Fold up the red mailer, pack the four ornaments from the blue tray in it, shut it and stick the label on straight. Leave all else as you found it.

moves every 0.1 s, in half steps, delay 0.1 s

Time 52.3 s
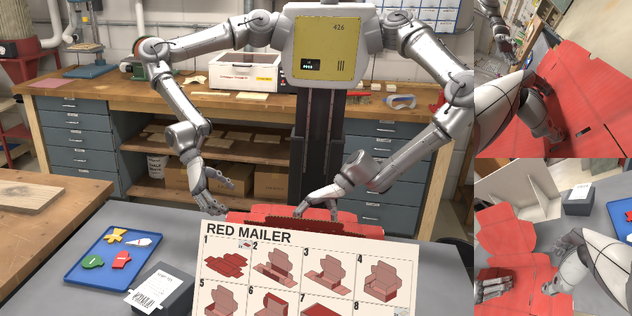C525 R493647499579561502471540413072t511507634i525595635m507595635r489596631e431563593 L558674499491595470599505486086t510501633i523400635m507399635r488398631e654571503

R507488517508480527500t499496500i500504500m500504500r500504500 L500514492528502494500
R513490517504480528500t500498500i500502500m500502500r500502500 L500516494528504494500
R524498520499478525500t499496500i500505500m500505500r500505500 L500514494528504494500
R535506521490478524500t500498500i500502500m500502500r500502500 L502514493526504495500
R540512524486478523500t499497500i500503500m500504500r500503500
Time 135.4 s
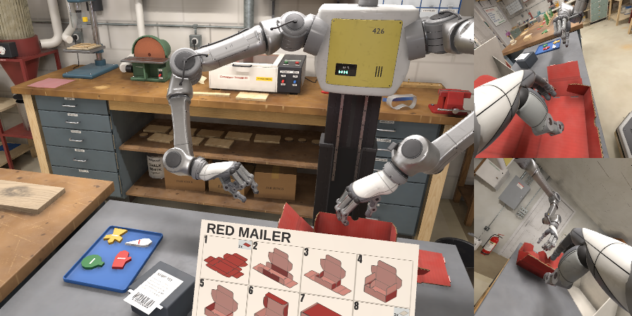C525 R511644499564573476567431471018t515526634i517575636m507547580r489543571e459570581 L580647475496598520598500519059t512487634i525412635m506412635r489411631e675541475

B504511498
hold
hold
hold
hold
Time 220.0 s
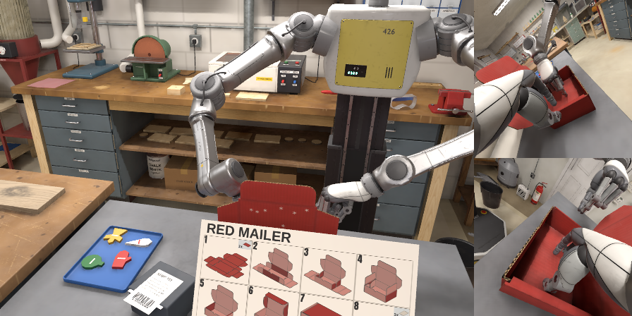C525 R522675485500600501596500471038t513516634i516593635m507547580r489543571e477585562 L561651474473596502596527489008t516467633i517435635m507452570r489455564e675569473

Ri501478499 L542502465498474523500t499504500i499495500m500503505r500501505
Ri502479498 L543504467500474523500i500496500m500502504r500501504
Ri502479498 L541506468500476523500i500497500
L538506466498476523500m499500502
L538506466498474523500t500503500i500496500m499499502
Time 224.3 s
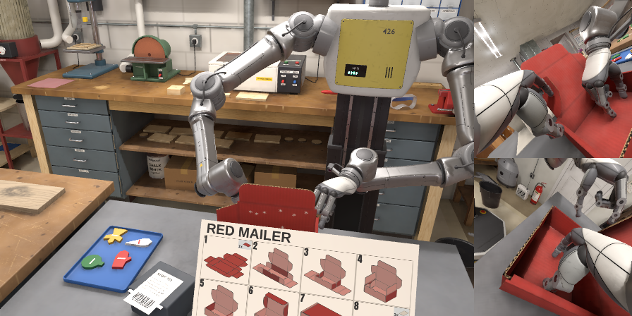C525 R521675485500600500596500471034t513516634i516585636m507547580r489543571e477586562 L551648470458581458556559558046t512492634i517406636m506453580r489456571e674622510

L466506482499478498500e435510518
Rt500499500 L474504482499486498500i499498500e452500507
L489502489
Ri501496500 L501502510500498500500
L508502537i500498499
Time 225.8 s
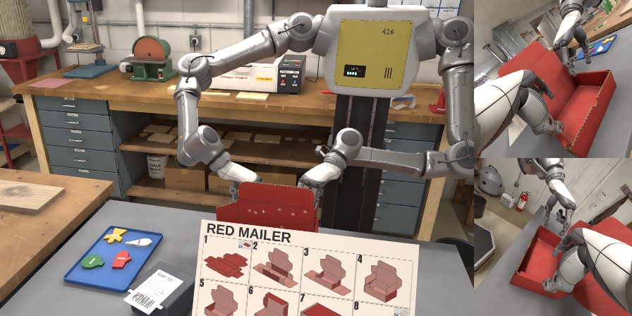C525 R508650491515599494590484460036t513514634i517587636m507547580r489543572e466573578 L545650485477594476571533562036t513485634i516414636m506453580r489457571e664622510

R434486508488520472500t500498500i500503500 L490508515519522480500t501498500i500505500
R423500486487520475500i500502500 L490520507519522480500
R420512466485520475500t500497500i500503500 L484540496519522478500t501498500
R418518461483520476500 L478562481516522477500t501497500
R416518459483520476500t499496500i500504500 L481574476512516482500t501497500
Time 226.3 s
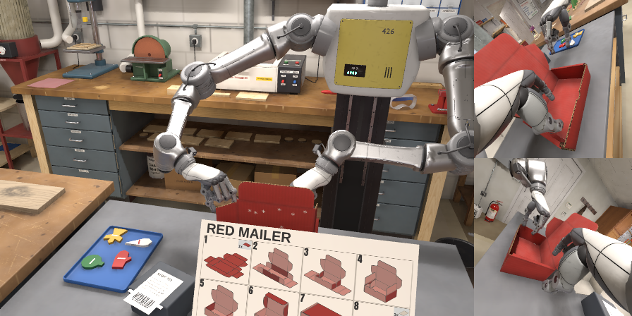C525 R489649487537590477574457449041t512511634i516591636m507547580r489543572e468582587 L541658488494600496587507549030t513482634i517419636m507453580r489456571e657612499

R416516459483520476500 L490576480t500495500i500507499m500500499r500500499
R437510468485516483500 L499568488t500490499i501512498m500500496r500500497
R475502486492510494500 L505550495t500501500i500499500m500500501r500501500e491512513
R497496497498504501500 L504528501t499503501m500500502r500500501e491506507
L503512503i499492501e493504506
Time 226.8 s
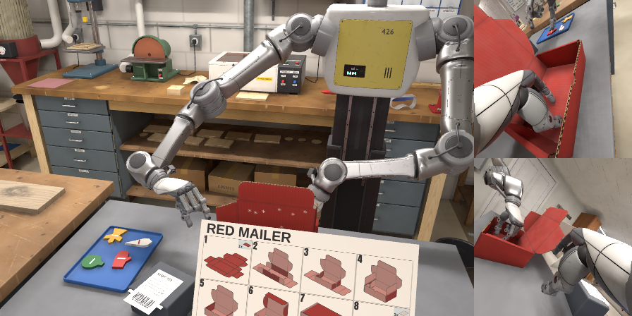C525 R474652478546580462559440446046t512508634i516594636m507547580r489543572e477594574 L539674484500600500590500544019t514475633i517427634m507453579r489457570e651611499

Lt499505501i499492501e495504505
Lt499506501i499492501
Lt499507500i499492501
R510500476 L505514503500500500500t499507500i499491501
R521502434 L507516502t499508500
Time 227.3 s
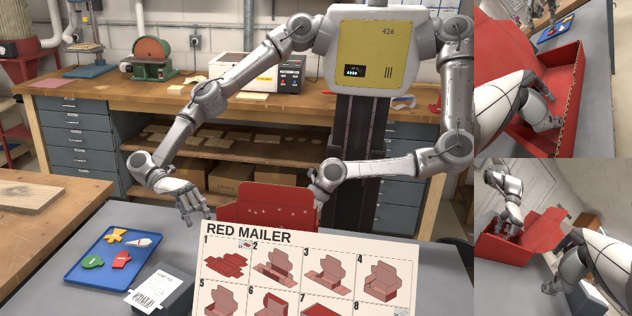C525 R473652478546581462560441446046t512508634i516594636m507547580r489543572e477594573 L539674484499600500590500544021t514476634i517424635m507453580r489456571e651611499

R539502423 Lt499507501i499490501
R554498449 Li499490501
R546494495 Li499489501
R528490532500504500500
R516488551500506500500 Lt499507501i499489501
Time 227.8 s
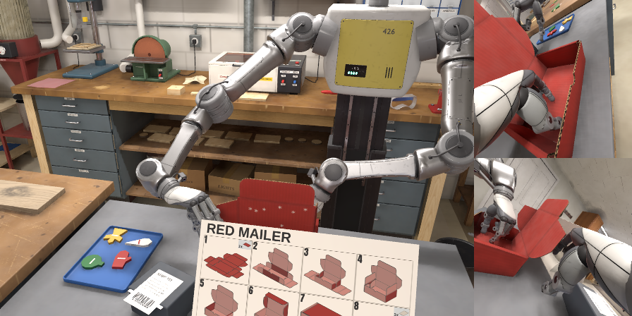C525 R484652467546581463560441445046t512508634i516594636m507547580r489543572e482596564 L539674484499600500590501544024t514478634i516422635m507453580r489456571e651611499

R515490554 Li499489502
R519492553 Li499489502
R526494549
R534496538498504499500 Lt499505501i499488501
R541496526498516499500
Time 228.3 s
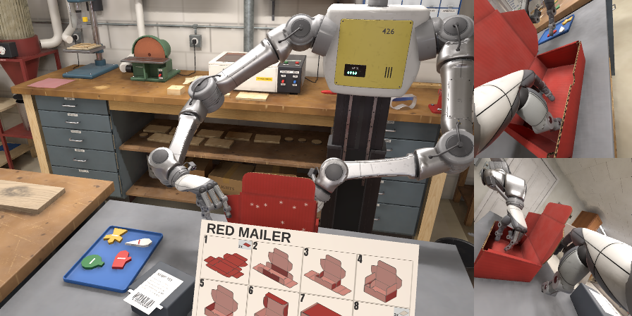C525 R489651480544581462558442443046t512508634i516593636m507547580r489543572e474594585 L539674484499600500590501544027t514480634i516421636m507453580r489456571e651611499

R544496515500526500500
R546494508500532500500
R548494499498534499500 Lt499504500
R546494493498536499500i502505500
R543498490498536501500i503506500 Lt499503500
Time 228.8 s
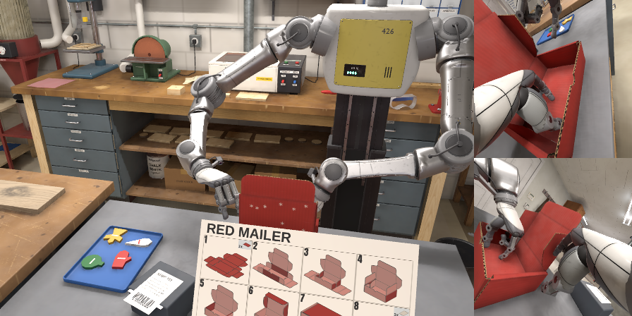C525 R498650482532581451540441430044t512508634i515590636m507547580r489543572e474598604 L539674484499600500590501544027t514480634i516420636m507453580r489456571e651611499

R542502486498536501500
R538504481498536501500i502506499
R533504478500538500500 Li498490500
R529508471500532500500
R522510459499520502500i500503500
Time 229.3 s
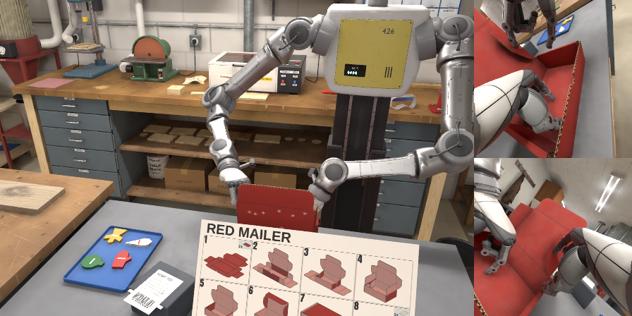C525 R507650477514581443514441420047t512508634i518595635m507547580r489543572e483609611 L539674484499600500590501544027t514479634i516419636m507453580r489456571e651611499

R516508460499510502500i499502500 Lt499503501
Lt500501500i500496500
R507502509 L504518501t500495499i501506499m500500499r500500499
R511500539 Lt500490498i502513498m500500496r500500497
R507492562i499502501 Lt501483497i503519497r500500497
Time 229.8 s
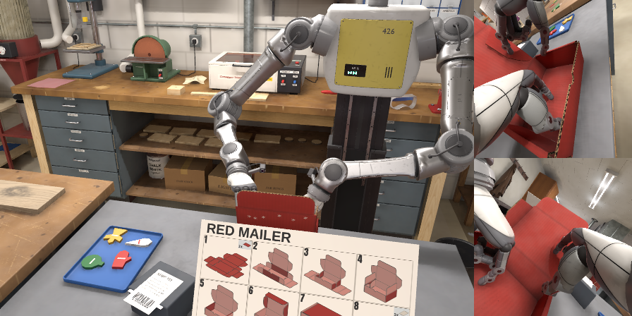C525 R509651473509580441509441420047t512508634i517595635m507547580r489543572e489615608 L539674484499600500590501544029t514479634i515416635m507453580r489456571e650611499

R496480574 Lt502477495i504524495m500500496r500500497
R494460566501502496500i500494500 Lt502480496i502513497m500500497r500500497
R501434539499504488500t500502500i500496500 Lt499504501i498485503m500500502r500500504
R505416519498506484500t501505500i500495500 Lt498513503m500500506
R508410514497508482500t501508500i500495500e468456513 Lt497517504
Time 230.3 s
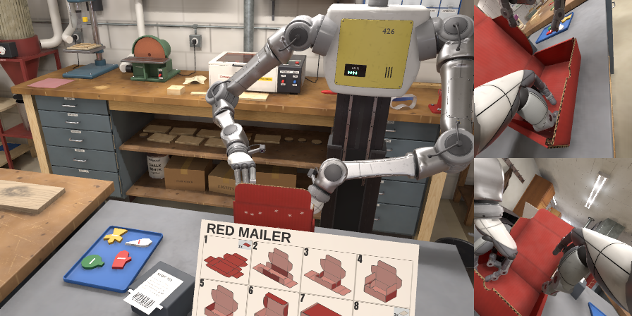C525 R509640489512579441504440420044t512509634i516592635m507547580r489543572e486609624 L539675484500600500590500544008t516467632i518433632m507453577r489457569e650611499

R514410504497510482500t501508500 Lt497517503i498485503
R520412488495510483500t500502500i500495500 Lt497518502i499486502
R522416473494510485500t500501500i500495500 Lt497519502i499487502
R522418461494510487500i500495500 Lt497518501i499488502
R515430448495508489500i500495500 Lt497516501i498489502
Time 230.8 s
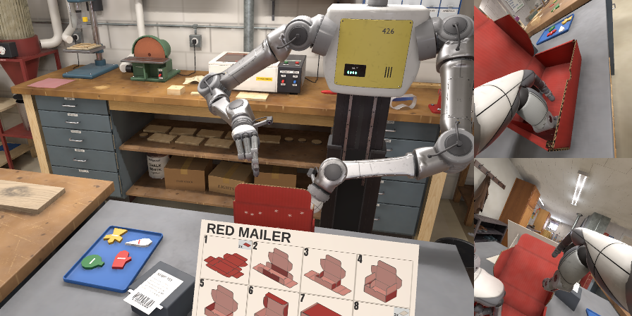C525 R513616486519575436486438423033t513516634i516584635m507547580r489543572e479600622 L539674484499600500590501544023t514477634i517421635m507453581r489456572e650611499

R506450440495508491500t500502500i500497500
R495472431496506495500t501503500e495504429 Li499490501
R481492418t501504500e495500422 Lt500504500i499490500
R479502431t500503499i500496499r500500499e497500438 Lt500502500
R489500468t500508499i501491499m500500498r500500498 Lt500501500
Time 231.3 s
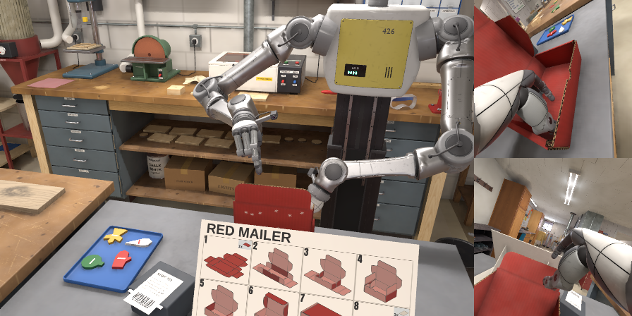C525 R512607467520572433479437426028t514520634i516581635m507547580r489543572e476600603 L539674484499600500590501544034t512487635i516420636m507453581r489456572e651611499

R498500494t500501500i500501500m500500501r500500501 Lt500499500
Rm500500501r500500501 Lt500497500i498489501
Lt501496500
R501504496500498500500t500501500i500499500 Lt501495499
R501512487500496500500t500501500 Lt501494499
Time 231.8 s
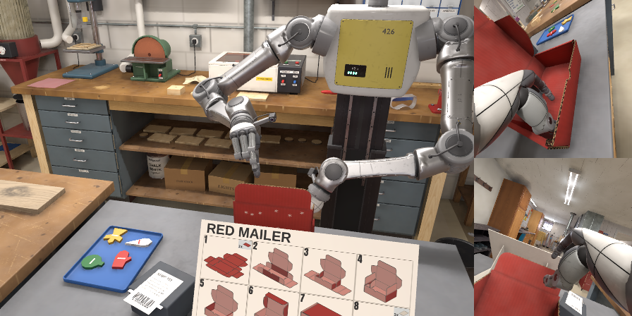C525 R511607465520572433479436426026t514522634i516580635m507547580r489543572e476600600 L539674484499600500590501544033t513486635i516419636m507453581r489456572e651611499

R502520479500496500500t501503500 Lt501493499
R507524473t500503500i500498500 Lt501493500
R509528473t501511498i501490498m500500498r500500498 Lt501493500
R511528474t500502500i499498500m500501500r500500499 Lt501492500
R511520480m500500501r500500501 Lt501492500i498491500
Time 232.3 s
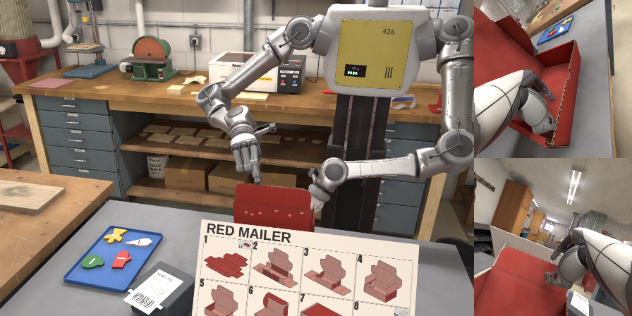C525 R513613459522572434481436425014t515530633i517573634m507547579r489543570e479604595 L539674485499600500590501544030t513483634i516419636m507453581r489456572e651611499

R506510492t500508499i500493499m500500499r500500499 Lt502491500
Rt500499500i500500501m500500501r500500501 Li499492500
Rt500502500i500498500m500500501 Lt502490499
Rt500508498i501492498m500500499r500500499 Li499494500
Rt500501501i500497500m499500500r500501500 Lt502490499
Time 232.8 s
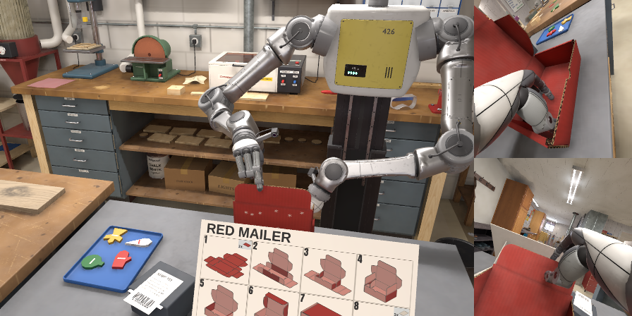C525 R514615457522572434481436425013t515531634i516572635m507547580r489543571e481607593 L539674485499600500590500544030t513481634i516417635m507453581r489456572e651611499

Rt500501501i499498501m500500501r500500501 Lt502490499i499495501
Rt500500501i499500501m500500501r500500501 Li499496501
Rt500504500i500496500 Lt502489499
Rt501504500i501495500 Lt501493499i499496501
Rt501504500i501495500
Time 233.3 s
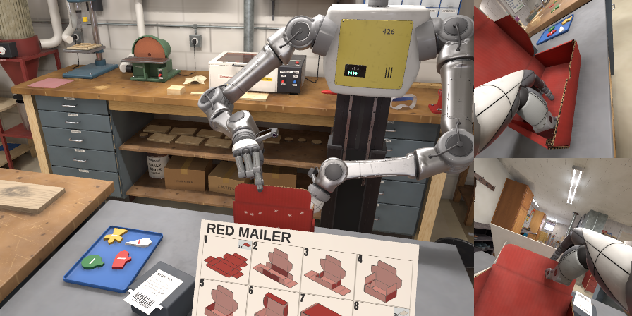C525 R514615457522572434481436425006t516535634i516567635m507547580r489544572e481607593 L539674484499600500590501544025t514477634i516418635m507453581r489456572e651611499

Rt501504500i501495500 Lt501494499
Rt501504500i500499500 Lt500499500
Rt500509497i501490496m500500499r500500499 Lt500501500
Rt502520492i504478491m500500497r500500497 Lt500502500i500495501
Rt503529487i505471486m500500496r500500497 Lt500503500
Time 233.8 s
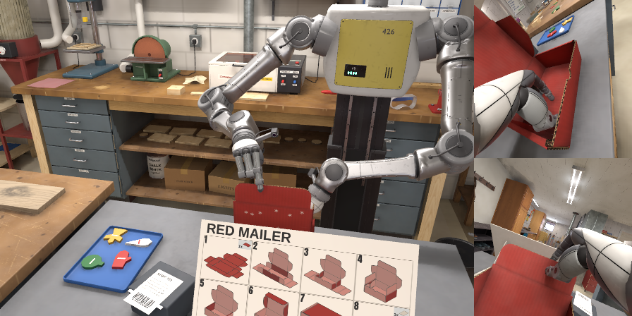C525 R514615457522572434481437425000t517540634i518562635m507547579r489544571e481606593 L539674484498600500590502544020t515472633i516420635m507453581r489456572e651612499

Rt503528487i504474488r500500497 Lt499505501
Rt503528487m500500497r500500497 Lt499505501
Rt503528487m500500497r500500497 Lt499506501
Rt503528487m500500497r500500497 Lt499507501
Rt503528487m500500497r500501497 Lt498508501
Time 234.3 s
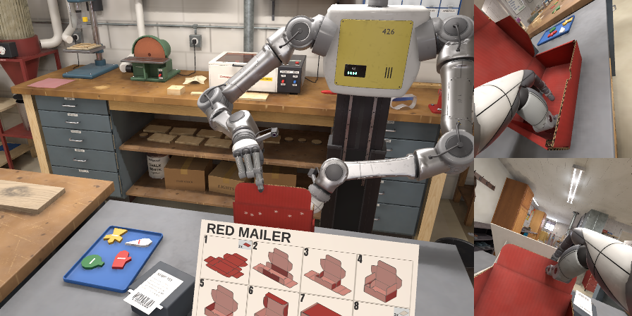C525 R514615457522572434481437425000t517541634i518558634m507547574r489544566e481606593 L539674484498600500590502544021t515474633i516420636m507453581r489456572e651612500

R502498506490500503500t503528487m500500497r500501497 Lt498509501i499494500
R504498522474500505500t503528487m500500497r500501497 Lt498509501
R505502534464500506500t503528487m500500497 Lt498510501
R509510539460500507500t503529487m500501497r500501498 Lt498511501
R508520537461500509500t503529486 Li499494501
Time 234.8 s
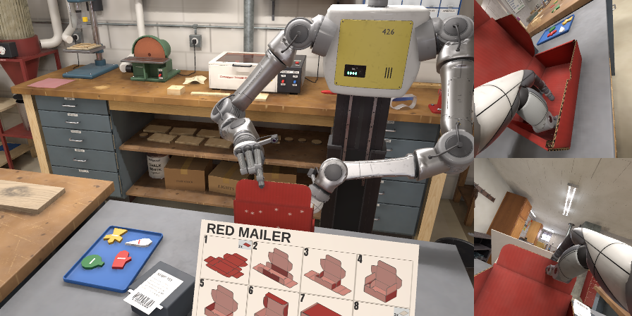C525 R514615462520560422484424437000t517541634i518558634m507547569r489545561e492618600 L539674484499600500590501544023t514475633i516420635m507453581r489456572e651611499

R507532531463502508500t503528487m500501499r500501499 Lt498511501
R506542523463502508500t503526488 Lt498511501
R505548519462500506500t502523489i505474487
R503554512462500506500t501520490e631530463
R501556504464500506500t501519491i506472486e599516452 Li500496501
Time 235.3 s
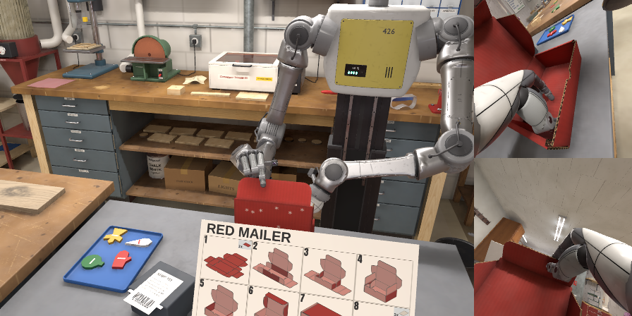C525 R516621469516531406490406467000t518548631i518560635m507549568r489546560e532639605 L539674484499600500590501544027t514479634i516419635m507453581r489456572e650611499

R501554498464500506500t501519491e560506446
R498552494465500508500t501520491i505474487e529500440
R496542495474502505500t501522489e511496451
R497522497490502501500t501523489 Lt499507501
R499510498t502523488
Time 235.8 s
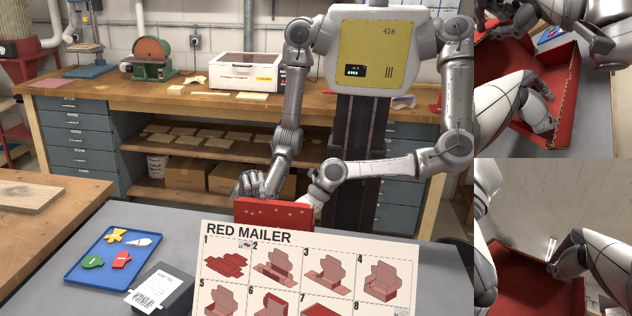C525 R516630469515502401496400497000t518544633i518559634m507549568r489546560e548641591 L539674484498600500590501544028t513480634i516420636m507453581r489456572e650611500

R498508501502500499500t502524488 Lt499506501
Rt502524488
Rt502524489
Rt502524489 Li499496500
R500500500500500500500t502524488 Lt499506501
Rt502524488
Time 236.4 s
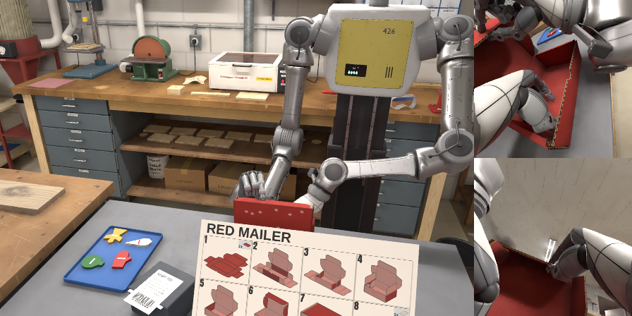C525 R516631469515501401496400498000t518544633i518559634m507549568r489546560e548641590 L539674484499600500590501544027t514480634i516419636m507453581r489456572e650611499

Rt502524488 Lt499506500i500497500
Rt502524489
R500500500500500500500t502524489 Lt499505500
Rt502524489
Rt502524488
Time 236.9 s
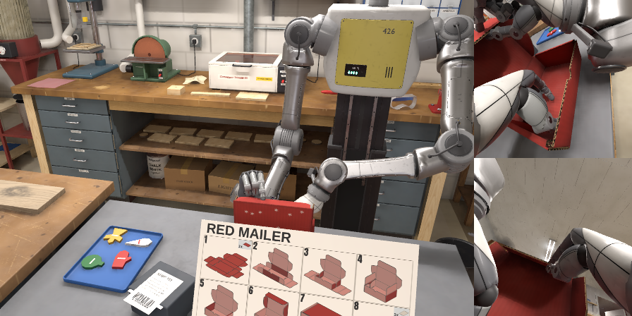C525 R516630469515500401496400499000t518544633i518558634m507549568r489546560e548641590 L539674484499600500590501544028t514480634i516419635m507453581r489456572e650611499

Rt501524488
Rt501524488 Lt499504501i499498501
Rt500513495i502487495
Rt500500501i500499500
Rt500499500i500501500 Lt500503500
Li500498500
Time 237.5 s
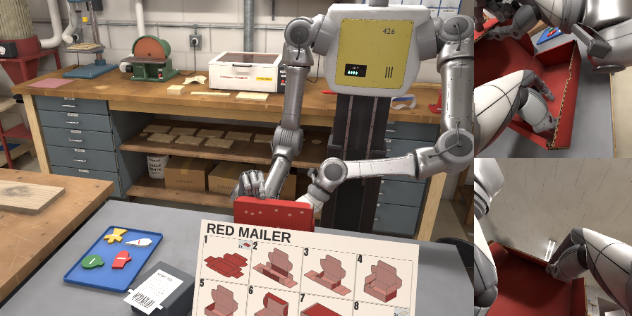C525 R516630469515500401496400499000t517543633i518559634m507549568r489546560e548641590 L539674484499600500590501544027t514480635i516419636m507453581r489456572e650611499

Rt500499499i500499499
Rt500498500i500499499
Rt499495500i500502499m500500501r500500501 Lt500502500
Rt498489501i499508500m500501504r500498505
Rt498488501i499512500m500499507r500497507
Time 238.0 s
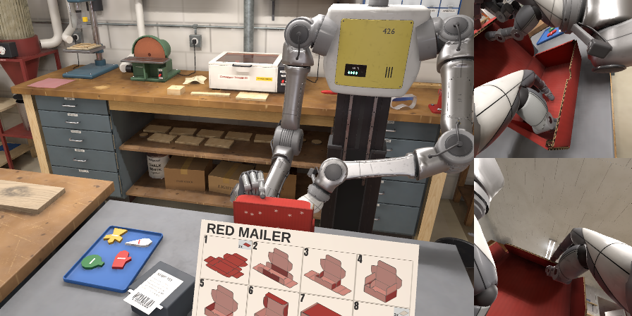C525 R516630469515500401496400499002t517539633i517566635m507549569r489546561e548641590 L539674484499600500590501544028t514480634i516419635m507453581r489456572e650611499

Rt498491501i499511500m500496506r500498507
Ri499507500m500499506r500499506 Lt500501501i500499501
Rm500500505
R504494513504500499500t500499500i500499500r500500502
R511488539t500499500i500496500 Lt500501500
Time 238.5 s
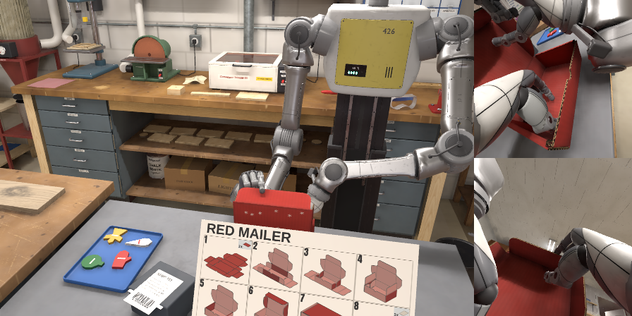C525 R516630469515501401496400499020t515528634i516582635m507547579r489543571e548641590 L539674484499600500590501544028t514480634i516419636m507453581r489456572e650611499

R512484557504500501500i500495500m500500501e500506568 Lt500499500
R510476559504498501500i500495500e481502580 Li500499500
R500474552510496499500i501495499e455494583 L504496501
R484476540522492498500i500496500e426484583 L498456501
R474476532532490497500e411476575 L497416505
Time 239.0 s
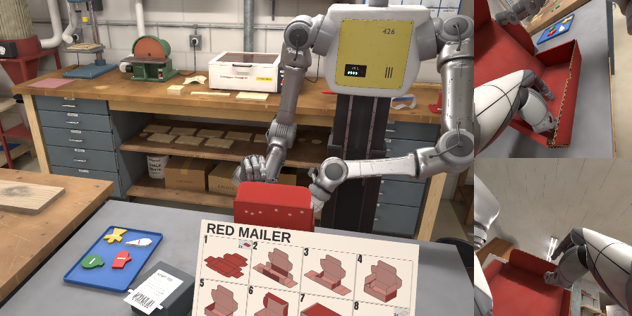C525 R517625482516510402496401489017t515528634i516575635m507547580r489543571e544641609 L539673484500600500590500544027t514479634i516418636m507453581r489456572e651611499

R470478533534490497500e406466566 L507402510i500501500
R472478533535490499500i500499500 L528410519
R476480532535490499500 L554426529
R475482530535490499500 L572444528499492502500
R473482528533490499500 L579464522498478509500
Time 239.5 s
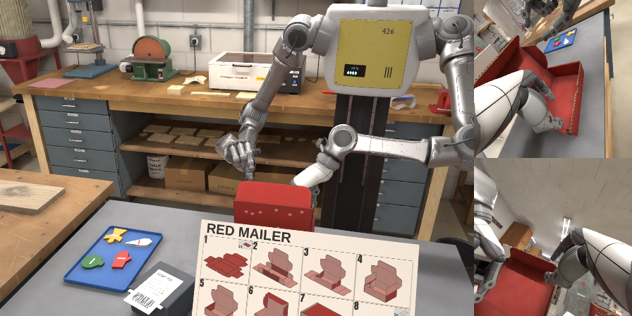C525 R509622491526541413496410456017t515528634i516574635m507547580r489543571e517631628 L546650488499600499589501545027t514479634i516419636m507453581r489456572e657604492

R471480529535490499500 L582478519497470513500
R471478529534490497500 L584480518498470515500e579538536
R475486523530486504500t500498500i500502500 L584480518498468515500e577534539
R482502511520478513500 L582484519496468514500
R488510503514474519500t499497500i500503500 L581486517496470514500
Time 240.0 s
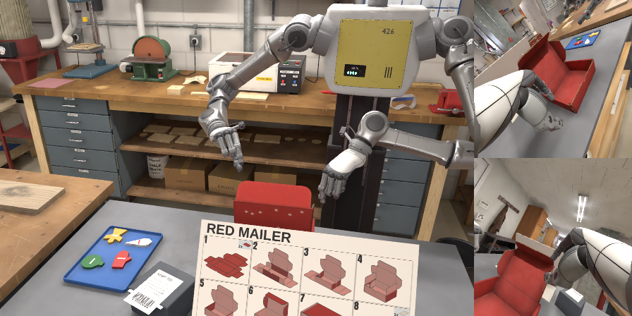C525 R502619498535565433504427432018t515527634i516575635m507547580r489543571e486604636 L567643493486599495573514567027t514479634i516419636m507453581r489456572e678614500

R488512501512472521500t500497500i500503500 L583486514497470513500
R490512503512472521500 L590486510497474511500e574518550
R490514503514472521500t500496500i500503500 L599490504494480508500e588500542
R492514502514472521500 L605494496493484504500t500501500i500499500e599488541
R492514502514472521500t499496500i500504500 L606500491495486504500e602480544
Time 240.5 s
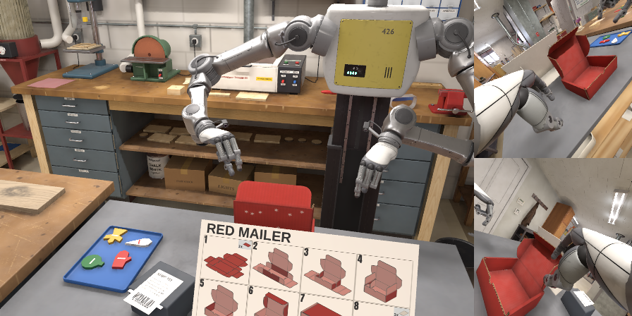C525 R499624499536578449532438429024t514523634i516579635m507547580r489543571e470583627 L588640495478597487555523580027t514479634i516419636m507453581r489456572e700619514

R492512502514472521500t500498500i500502500 L603502490495486504500t500502500e603474548
R490512503512472521500t499496500i500504500 L604502492493486504500e602464553
R488512503512472521500t500498500i500502500 L602500492493486506500i500499500e598458554
R490512503514472521500t499495500i500505500 L597500490493486506500e590454554
R492512502514472521500t500498500i500502500 L596500488493486504500t500501500i500498500e584448555
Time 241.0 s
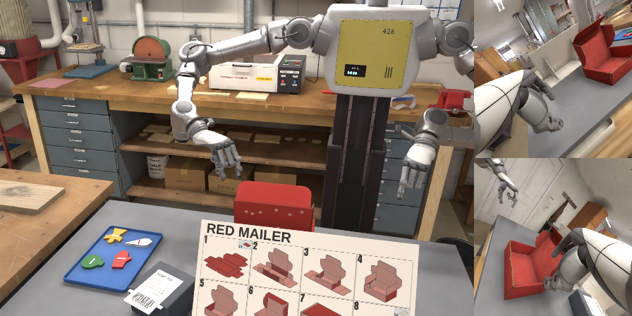C525 R496630501530590469564457436032t513518634i516584635m507547580r489543571e463569613 L618639491475594479542530586029t513481634i516418636m507453581r489456572e728611528

R495512504514472521500t499496500i500504500 L603502490495486504500e585436559
R495512505514472521500t500498500i500502500 L605504489495488505500t500502500e581426560
R495512505514472521500t499495500i500505500 L604504487493486506500e572424559
R495514504514472521500t500498500i500502500 L603504488493486504500i500499500e562426558
R494514502514472521500t499495500i500504500 L601500490493486504500e553424556
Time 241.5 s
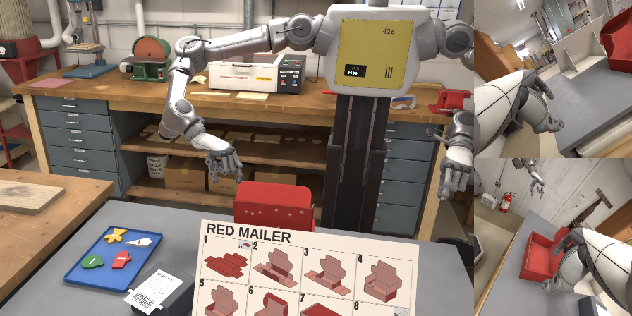C525 R493635503517598488585479452040t512512634i516590636m507547580r489543571e461563600 L646640487474592470529537588032t513483634i516416636m507453581r489456572e750593544

R494514502514472521500t500497500 L599498491493486504500t500501500i500498500e546424554
R494516502512472521500t499495500i500506500 L601500488493486506500e538424547
R494512502509478518500i500504500 L578500491495490504500
L538500496
R501498502502498501500 L508500500498498501500
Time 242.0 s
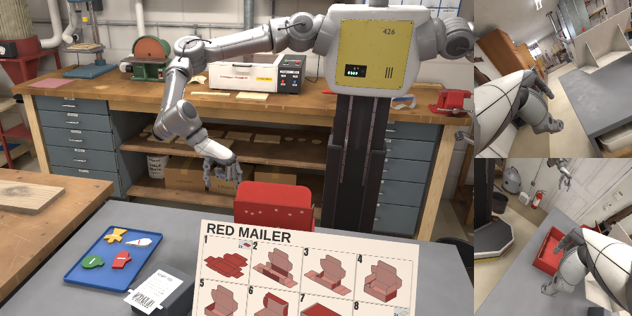C525 R490639504501600500596499471049t511506634i516596636m507547580r489543571e461561588 L669639484474589464519542589034t513483634i516414636m507453581r489456572e762572557

hold
hold
hold
L502498501
R503498503 L507498502
hold
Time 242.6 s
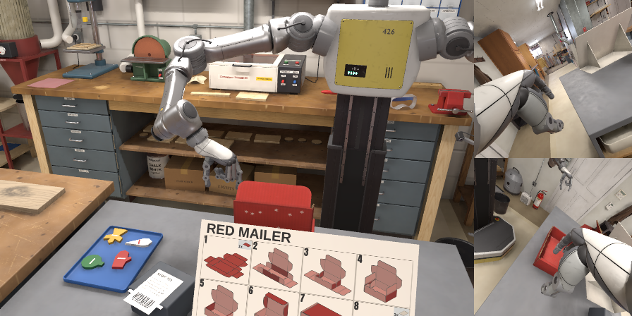C525 R490639504501600501596500472049t511506634i516596636m507547580r489543571e461561587 L670639484474589463518542589034t513484634i516414636m507453581r489456572e762572557

hold
L501500502
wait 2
Rt500498500i500503500
Rt499493500i500508500
Rt498488500i500511500
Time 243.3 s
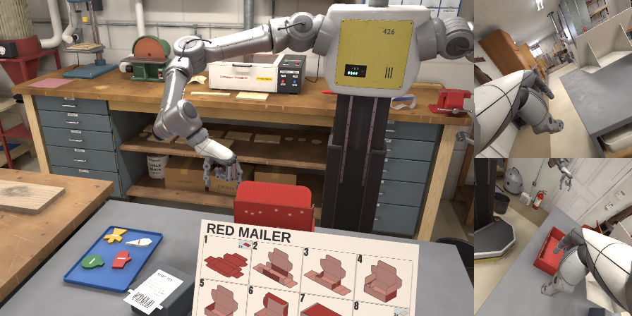C525 R490639504501600501596499472050t511506634i516597636m507547580r489543571e461561587 L670639484474589463518542589034t513484634i516414636m507453581r489456572e762571558

Rt498487499i500510499
Ri500507499
hold
hold
Rt500499500
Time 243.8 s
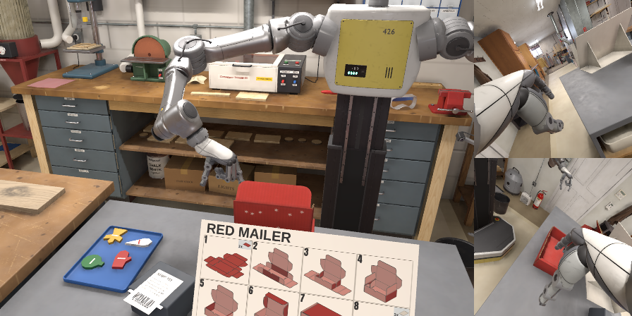C525 R490639504501600501596499472072t509491633i516611635m507547580r489543571e461561587 L670639484474589463518542589034t513484634i516414636m507453581r489456572e762571558

hold
B501495500
B502485500
B504474500
B505464500
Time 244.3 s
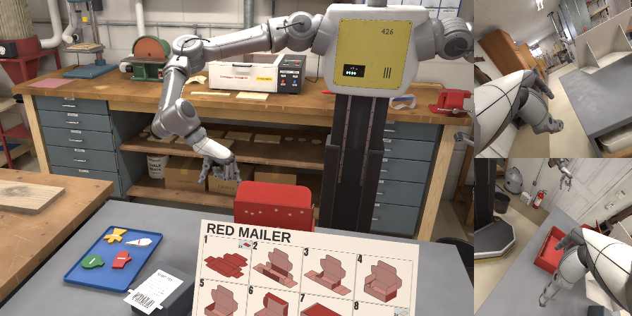C525 R487638504500600501596500472072t509490633i516610635m507547580r489543571e458561587 L667640484474589463518542589034t513484634i516414636m507453581r489456572e759571558

B506455500
B508448500
B509443500
B509438500
B509436500
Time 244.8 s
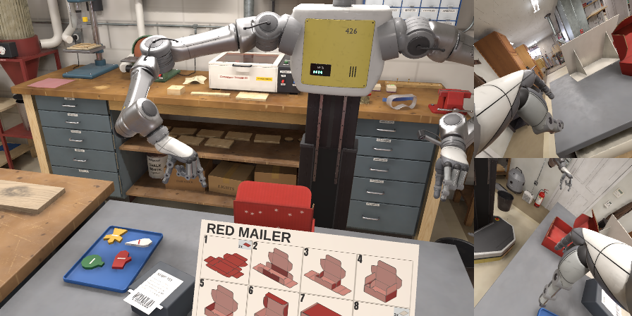C525 R459639508501600501596500472072t509490633i516610635m507547580r489543571e433561591 L639639488474589463518542589034t513484634i516414636m507453581r489456572e734571562

B510434500
B509436500
B509438500
B508443500
B508449500
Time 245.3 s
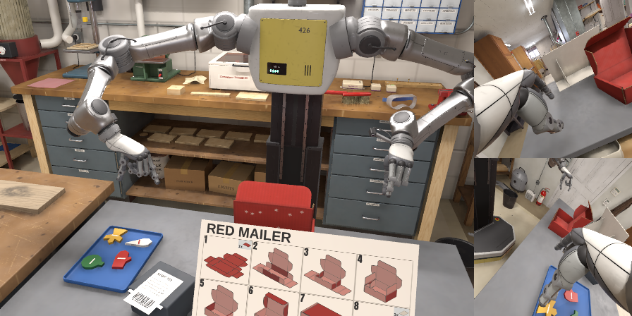C525 R423639513501600501596499472072t509490633i516610635m507547580r489543571e398561596 L603639494474589463518542589034t513484634i516414636m507453581r489456572e699571567

B507457500
B505465500
B503475500
B502486500
hold
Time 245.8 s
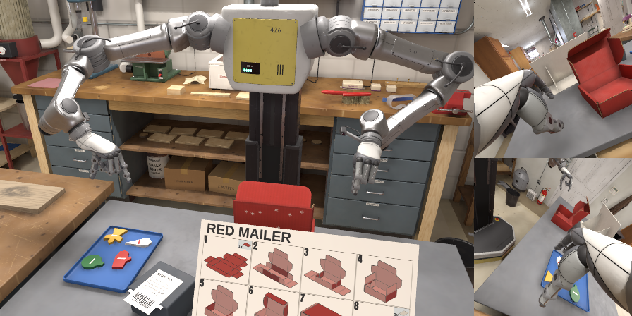C525 R404639516501600501596499472072t509490633i516610635m507547580r489543571e376561599 L583639496475589463519542589034t513484634i516414636m507453581r489456572e677571570

hold
hold
hold
hold
hold
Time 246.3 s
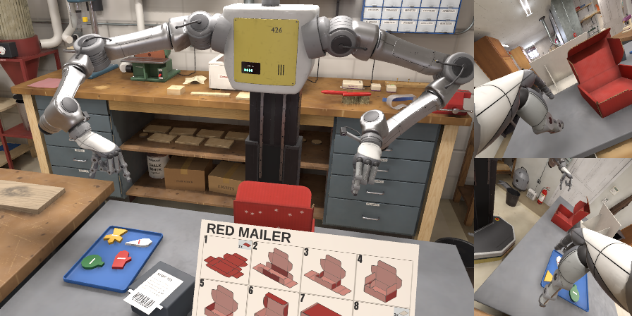C525 R404639516501600501596500472072t509490633i516610635m507547580r489543571e375561599 L584640496474589463518542589034t513484634i516414636m507453581r489456572e676571570

hold
hold
hold
R505514488t500502501i500498501
R509530473t501506501i500496501
